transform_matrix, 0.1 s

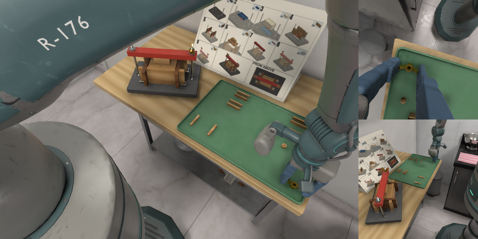R 367 -437 821, 0 1 -100, 22 98 0, 43. Camera 47 -293 1412, 53 29 -80, 43 -90 -5
matrix: -0.975 0.222 -0.001 0.367 0.222 0.975 0.005 -0.437 0.002 0.005 -1.000 0.821; gripper: 0.043

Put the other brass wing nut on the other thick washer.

matrix: -0.975 0.222 -0.001 0.367 0.222 0.975 0.006 -0.437 0.002 0.005 -1.000 0.821; gripper: 0.035
